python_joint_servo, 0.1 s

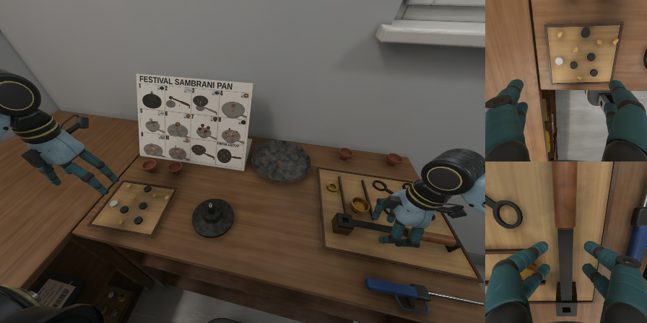R joints 73 70 -78 113 83 -89 -137, 432 -302 52, 0 -1 -100, -100 1 0, 48, tips 19 -32 131, 19 32 131, -19 32 131, -19 -32 131. L joints -24 76 46 116 87 -115 107, 343 454 166, 0 0 -100, 0 -100 0, 112, tips 19 66 131, 19 -66 131, -19 -66 131, -19 66 131. Torso joints 582. Base. Head 12 45. Camera 132 18 525, 69 15 -71, 21 -98 0
right.servo_j([1.277, 1.221, -1.355, 1.968, 1.450, -1.557, -2.395])
right.gripper.move(0.048)
right.move_thumb(0.019, -0.032, 0.131)
right.move_index(0.019, 0.032, 0.131)
right.move_middle(-0.019, 0.032, 0.131)
right.move_ring(-0.019, -0.032, 0.131)
left.servo_j([-0.411, 1.322, 0.806, 2.020, 1.522, -2.012, 1.864])
left.gripper.move(0.112)
left.move_thumb(0.019, 0.066, 0.131)
left.move_index(0.019, -0.066, 0.131)
left.move_middle(-0.019, -0.066, 0.131)
left.move_ring(-0.019, 0.066, 0.131)
torso.move(0.582)
base.move(0.000, 0.000, 0.000)
head.move(0.210, 0.784)

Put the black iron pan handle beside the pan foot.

right.servo_j([1.273, 1.220, -1.358, 1.967, 1.446, -1.551, -2.394])
right.move_middle(-0.019, 0.033, 0.131)
